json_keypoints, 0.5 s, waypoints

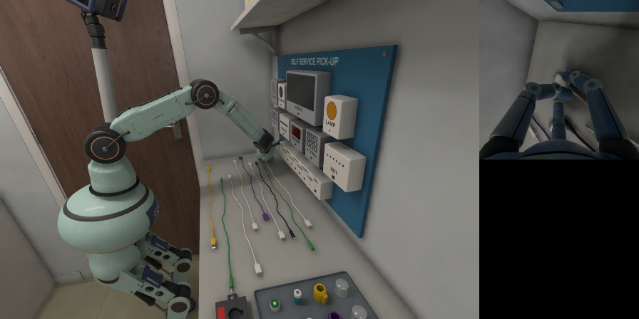R 613 309 19, 22 71 -67, -20 -64 -75, 13, tips 0 15 124, 13 6 149, -14 6 149. Base. Camera 319 -789 539, 12 90 -42, 98 -17 -9
{"arm": {"points": [586.5, 223.5, 99.0, 616.0, 319.7, 31.5, 609.5, 298.4, 6.5], "thumb": [0.0, 14.5, 124.0], "index": [13.4, 6.0, 149.2], "middle": [-13.6, 6.1, 149.1]}, "base": [0.0, 0.0, 0.000]}

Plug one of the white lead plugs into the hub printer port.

{"arm": {"points": [585.7, 223.8, 105.0, 614.3, 315.8, 32.8, 610.3, 302.8, 17.5], "thumb": [0.0, 14.4, 124.8], "index": [-0.1, 5.4, 143.7], "middle": [0.2, 5.5, 143.1]}, "base": [-0.1, -0.1, 0.000]}
